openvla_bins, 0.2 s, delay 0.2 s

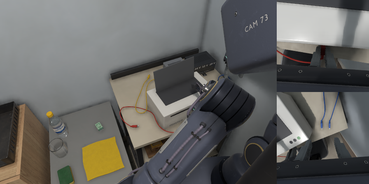R 427 -75 878, 9 68 73, 100 -7 -6, 55. L 282 106 925, -2 49 87, 90 -36 23, 10. Base. Camera 825, -9 -67 -74

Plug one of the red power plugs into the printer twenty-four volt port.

128 128 128 128 128 128 127 127 127 129 128 128 128 0 128 128 128
